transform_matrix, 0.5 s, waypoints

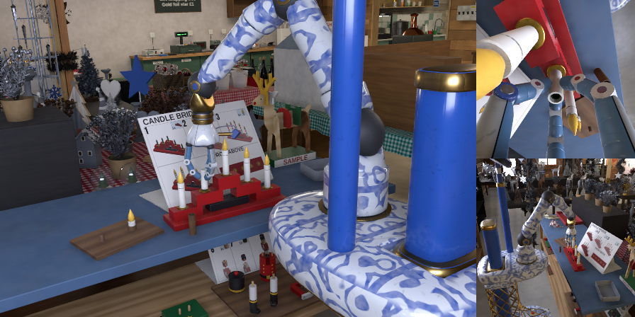R 473 171 130, 3 3 -100, -57 82 0, 13, tips 0 -15 145, 14 7 145, -12 7 146. Base. Camera -634 700 547, 83 -48 -29, -51 -86 -3
matrix: -0.820 -0.572 0.029 0.473 -0.572 0.820 0.026 0.171 -0.038 0.004 -0.999 0.130; gripper: 0.013; thumb: 0.000 -0.015 0.145; index: 0.014 0.007 0.145; middle: -0.012 0.007 0.146
base: 0.000 0.000 0.000

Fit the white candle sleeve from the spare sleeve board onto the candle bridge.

matrix: -0.816 -0.578 0.034 0.473 -0.577 0.816 0.031 0.171 -0.046 0.006 -0.999 0.124; gripper: 0.017; thumb: 0.000 -0.017 0.146; index: 0.015 0.007 0.145; middle: -0.013 0.008 0.146
